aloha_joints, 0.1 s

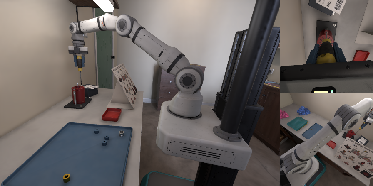R joints 14 52 45 0 83 55, 749 -175 1045, 1 0 -100, -94 -35 -1, 33. Torso joints 484. Base. Camera 156 613 1164, 19 -93 -31, -97 -22 6
[0.249, 0.902, 0.785, 0.000, 1.446, 0.962, 0.30, 0.484, 0.000, 0.000, 0.000]

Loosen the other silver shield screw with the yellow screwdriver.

[0.249, 0.906, 0.784, 0.000, 1.444, 0.962, 0.22, 0.484, 0.000, 0.000, 0.000]
